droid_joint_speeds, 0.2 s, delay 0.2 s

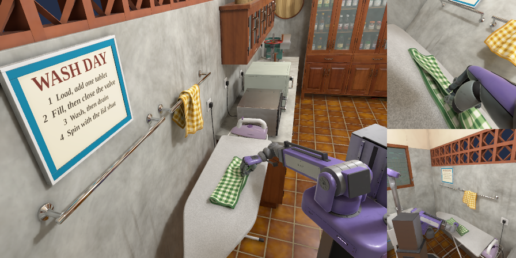R joints 99 71 30 69 -81 -107, 173 -501 911, 50 -10 -86, 85 -17 51, 0, tips 15 38 123, 24 52 120, 7 51 124, -8 29 71, -16 30 62. Torso joints 694. Camera 845 493 1879, -32 -82 -48, -91 41 -9

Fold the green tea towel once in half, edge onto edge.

[-0.04, 0.00, -0.001, 0.01, 0.03, 0.02, 1.00, -0.035, -0.231, 0.135, 0.031, 0.169, 0.065, 0.019, 0.194, 0.081, -0.004, 0.011, 0.029, -0.001, 0.006, 0.028, 0.000]
